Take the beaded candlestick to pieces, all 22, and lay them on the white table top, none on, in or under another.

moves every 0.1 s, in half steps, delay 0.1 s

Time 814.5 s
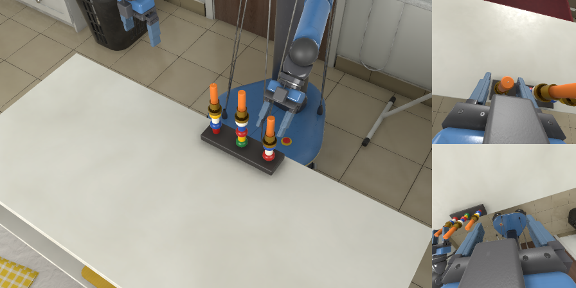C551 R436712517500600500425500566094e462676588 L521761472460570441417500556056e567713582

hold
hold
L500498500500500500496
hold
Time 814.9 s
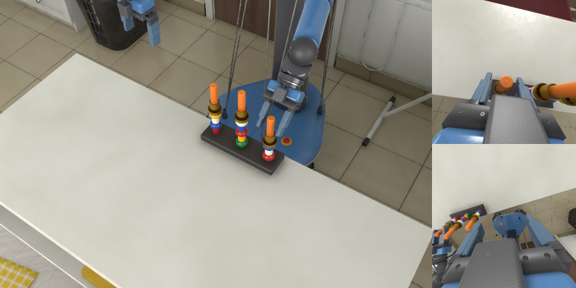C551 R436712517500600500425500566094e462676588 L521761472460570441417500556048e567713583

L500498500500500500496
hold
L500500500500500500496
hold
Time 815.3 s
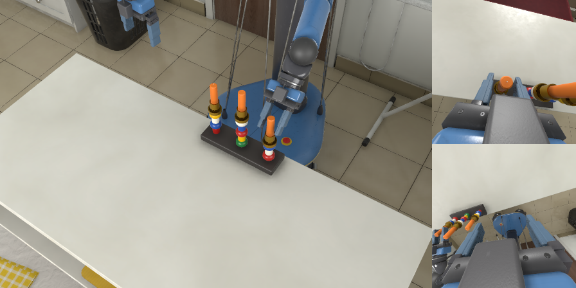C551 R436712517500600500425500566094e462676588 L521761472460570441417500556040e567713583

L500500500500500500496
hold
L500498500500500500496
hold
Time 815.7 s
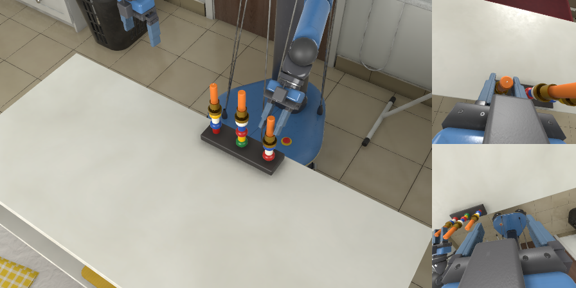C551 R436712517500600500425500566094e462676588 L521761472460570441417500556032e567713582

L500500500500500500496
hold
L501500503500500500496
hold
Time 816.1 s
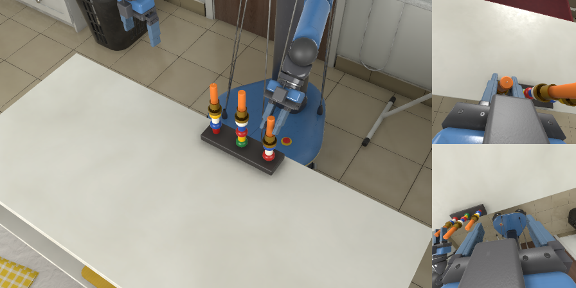C551 R436712517500600500425500566094e462676588 L521761472460570441417500556025e567713582

L500498500500500500496
hold
hold
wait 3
L501494503
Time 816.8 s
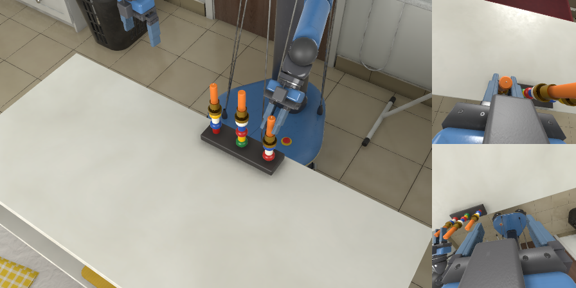C551 R436712517500600500425500566094e462676588 L521761472460570441417500556025e567713582

L501492503
L502492501
L500494500
L500494500
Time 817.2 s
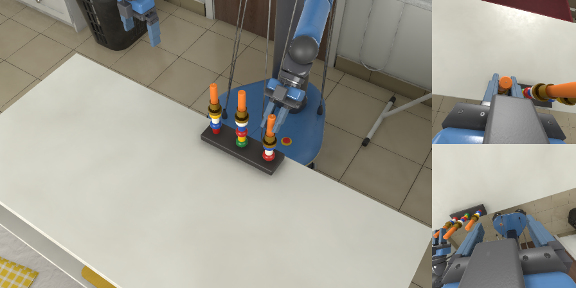C551 R436712517500600500425500566094e462676588 L521760472460571441417500556025e567713583

L500492500
L500492500
hold
hold
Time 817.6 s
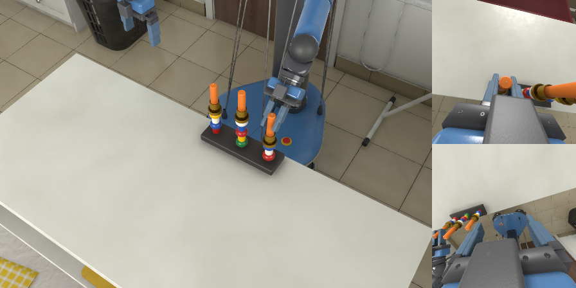C551 R436712517500600500425500566094e462676588 L521758472460571441417500556025e567713583

hold
L500490500
L502480501
L502470501
L502464501
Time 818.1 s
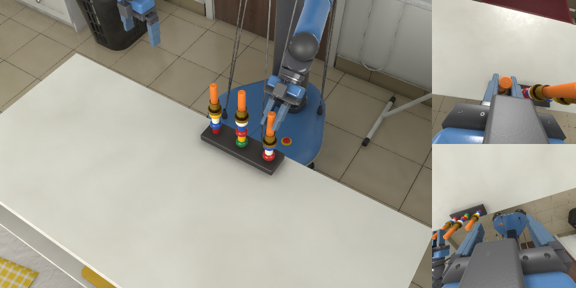C551 R436712517500600500425500566094e462676588 L521755472460571441417500556025e568713583

L501462498
L502464492
L506466476
L510470460
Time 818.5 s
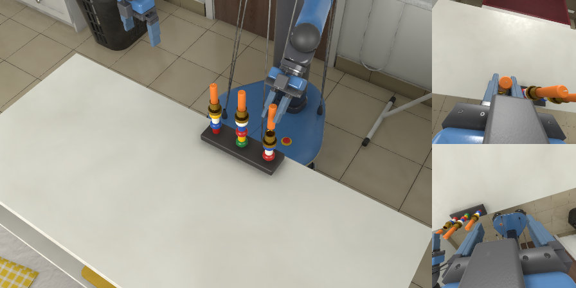C551 R436712517500600500425500566094e462676588 L521747471460571441417500556025e567713580

L516476440
L522484428
L525486423
L526486421
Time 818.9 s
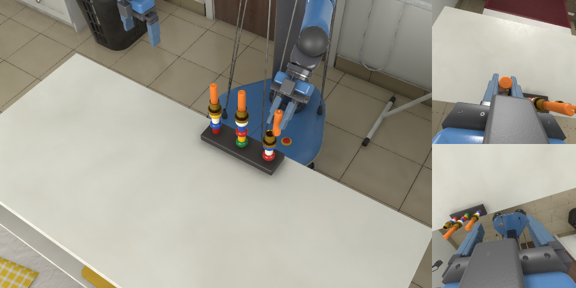C551 R436712517500600500425500566094e462676588 L525743457460570442417500556025e565711567

L528480422
L528476422
L526476421
L525476418
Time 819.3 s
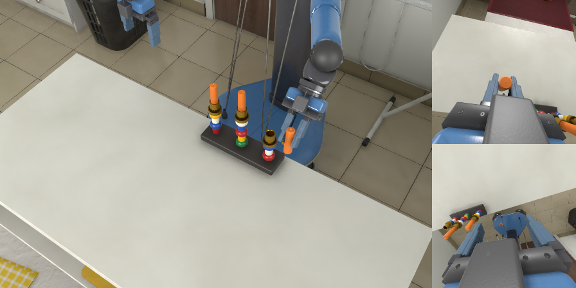C551 R436712517500600500425500566094e462676588 L531739439460571442417500556025e564706550

L525478418
L526480421
L525482418
L521486416
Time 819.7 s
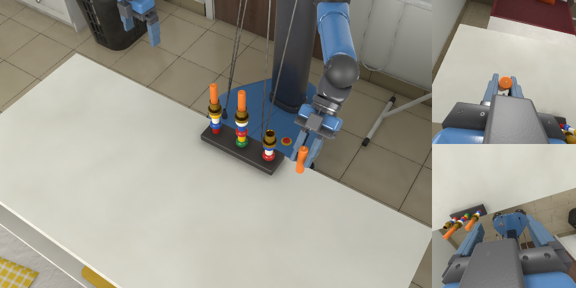C551 R436712517500600500425500566094e462676588 L536734420460571442418500557025e565695532

L517488425
L514490439
L512490459
L509492478
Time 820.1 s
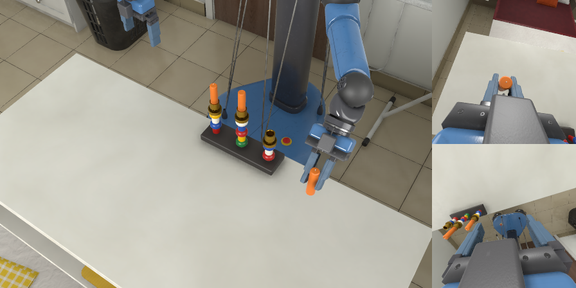C551 R436712517500600500425500566094e462676588 L540732404460570442417500556025e566683518

R501498503 L505494491
hold
hold
hold
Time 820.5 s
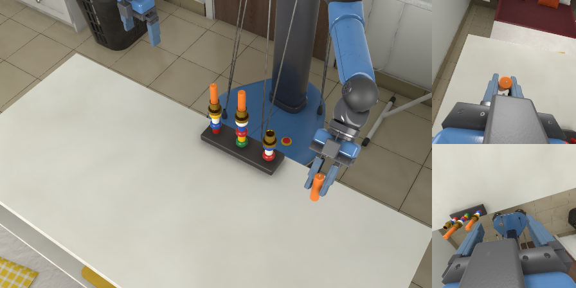C551 R436712517500600500425500566094e462676588 L541731402460570441417500556025e566681516

hold
R500504500 L500506500
R500514500e500514500 L500514500e499516502
R500524500e500528500 L500524500e499532502
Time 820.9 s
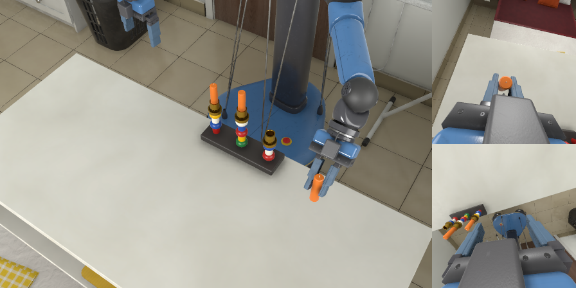C551 R436713517500600500425500566094e462678588 L541733402460570441417500556025e566682516

R500532500e500536500 L499534502e499540502
R500540500e500540500 L500540500e499540502
R500550500e501544503 L500548500e500542500
R500554500e501546503 L500552500e500542500
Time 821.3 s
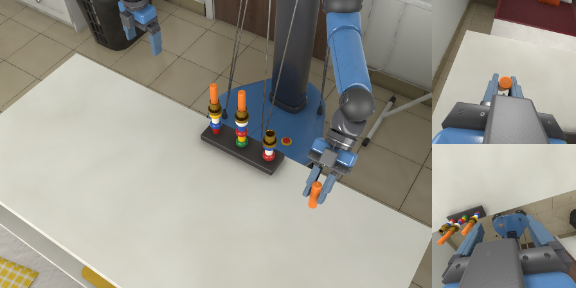C551 R436723517500600500425500566094e462687589 L541743402460571441417500556025e566691516

R499546502e501544503 L500546500e500542500
R501540503e500542500 L500540500e499542502
R501542503e500542500 L500540500e499542502
R502544501e500542500 L500542500e499542502
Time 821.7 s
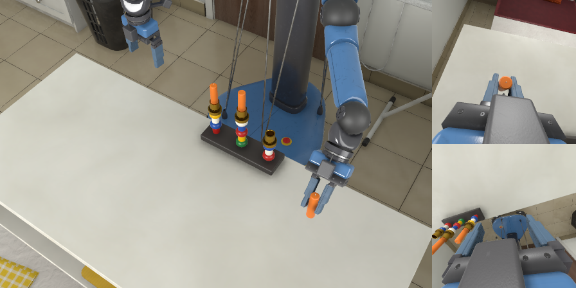C551 R436733517500600500425500566094e462697589 L541753402460570441417500556025e566700516

R500540500e500540500 L500538500e499544502
R500538500e500540500 L500538500e501544503
R500540500e500542500 L501542503e499544502
R500540500e500542500 L502542501e499542502
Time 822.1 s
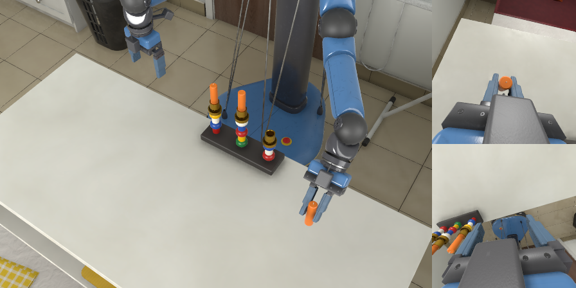C551 R436744517500600500425500566094e462706589 L541763403460571441417500556025e566710516

R499540502e500542500 L500540500e500542500
R499544502e500542500 L500542500e500542500
R500542500e500542500 L500540500e499542502
R502540501e500542500 L500540500e499544502
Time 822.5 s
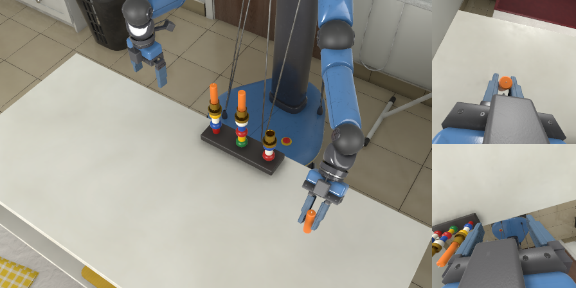C551 R436752517500600500425500566094e462716589 L541772402460570441417500556025e566720516

R502542501e500544500 L500542500e499544502
R500544500e500544500 L499544502e499544502
R500542500e500542500 L500540500e499544502
R499536502e500542500 L500536500e501544503
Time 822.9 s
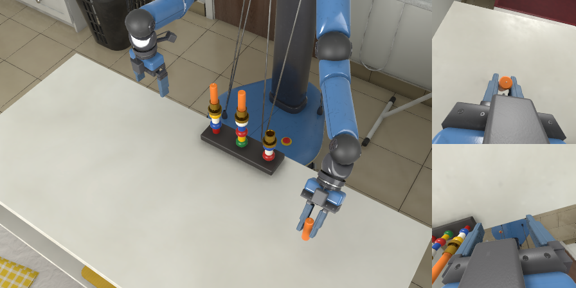C551 R436762517500600500425500566094e462725589 L541782402460570441417500556025e566729516

R499528502e499538497 L502528501e501546503
R500518500e499526497 L501520503e501532503
R502510501 L500510500e499514502
L500502500e500502500
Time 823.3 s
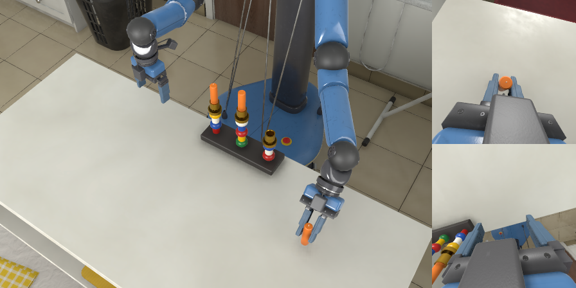C551 R436766517500600500425500566094e462732588 L541786402460570441417500556025e566736516

Le499498502
R500500500
hold
hold
L500502500
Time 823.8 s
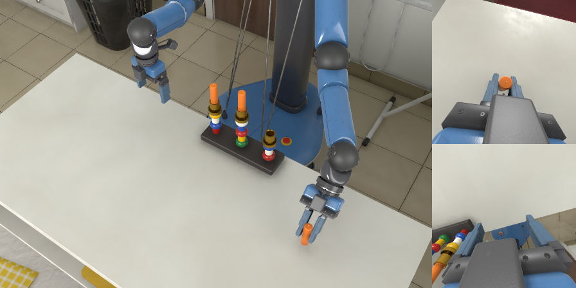C551 R436767517500600500425500566094e462731588 L541786402460570441417500556025e566736516

L501506503
L501510503
L502510501
L500508500
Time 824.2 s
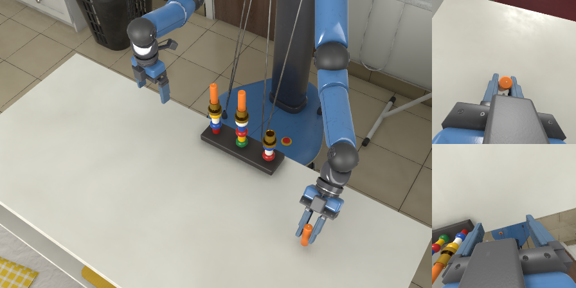C551 R436767517500600500425500566094e462731588 L541788403460571441417500556025e566736516

L500506500
L500504500
L500502500
L499502502
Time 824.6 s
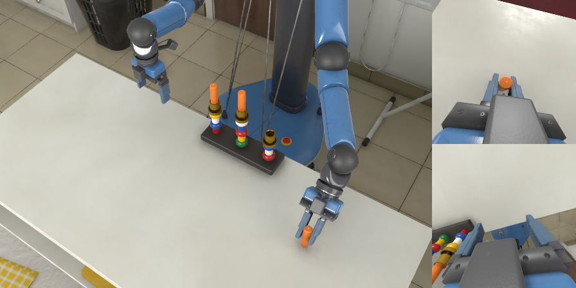C551 R436767517500600500425500566094e462731588 L541789402460570441417500556025e566736516

hold
L500502500
hold
L500502500
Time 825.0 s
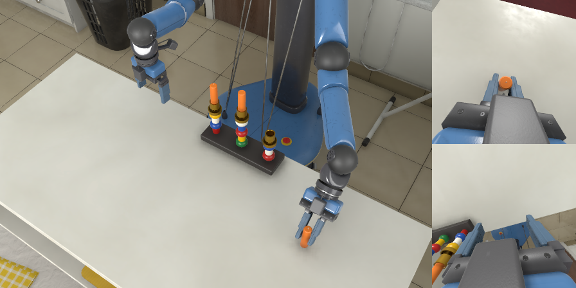C551 R436767517500600500425500566094e462731588 L541790402460570441417500556025e566735516

hold
L500502500
L500502500
L500502500
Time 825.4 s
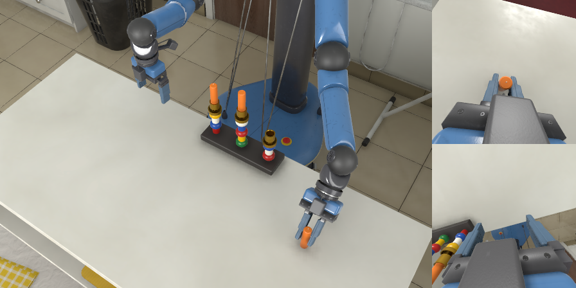C551 R436767517500600500425500566094e462731588 L541791402460571441417500556025e566735515

hold
L500502500
L501502498
L500504500
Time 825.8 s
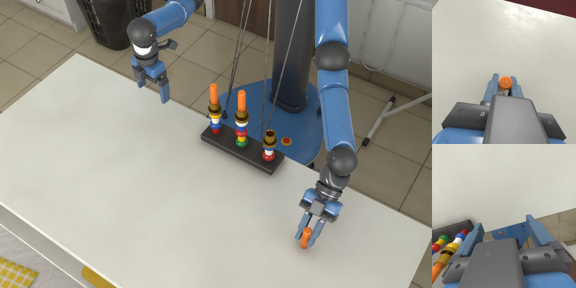C551 R436767517500600500425500566094e462731588 L541791402460570441417500556025e566734515

hold
L500500500
hold
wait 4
L501500503500500500531
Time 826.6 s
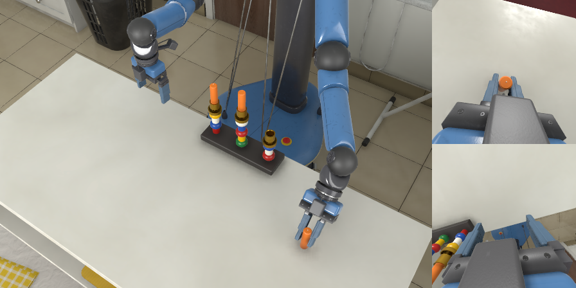C551 R436767517500600500425500566094e462731588 L541791402460570441417500556025e566734515

hold
L500500500
hold
hold
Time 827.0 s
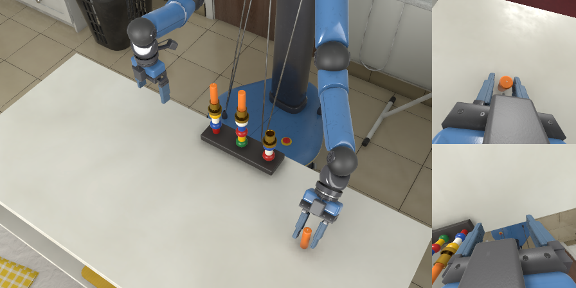C551 R436767517500600500425500566094e462731588 L541791402460570441417500556055e566735515

hold
hold
hold
hold
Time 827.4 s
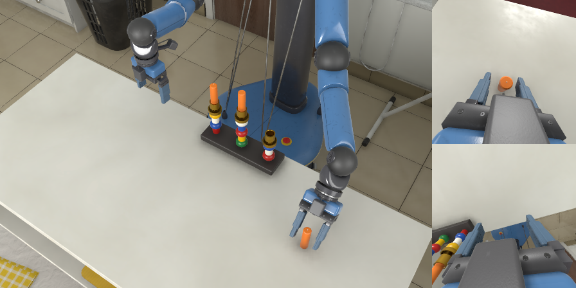C551 R436767517500600500425500566094e462731588 L541791402460570441417500556056e566735515

hold
hold
L503494506
L508488511
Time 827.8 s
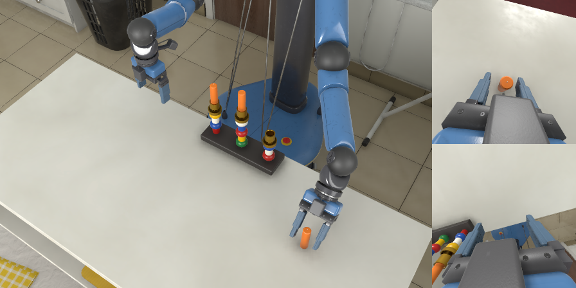C551 R436767517500600500425500566094e462731588 L541790403460571441417500556056e566736516

L513478518
L516466526
L520462531
L523462533
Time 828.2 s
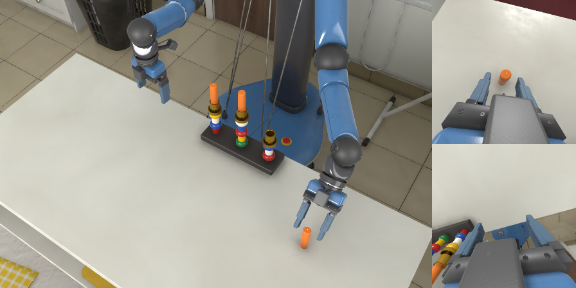C551 R436767517500600500425500566094e462731588 L545783409460570441417500556056e568743522

L523464530
L519468528
L514476521
L509484514
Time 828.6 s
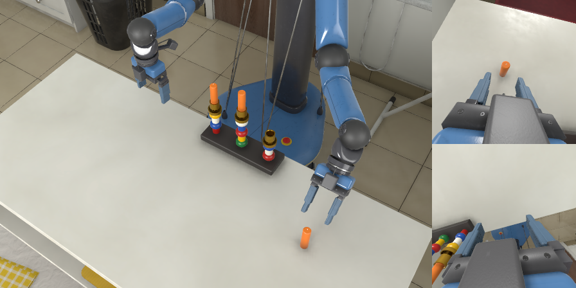C551 R436767517500600500425500566094e462731588 L549777414460570441417500556056e570747528

L503492506
hold
hold
hold
L499494511
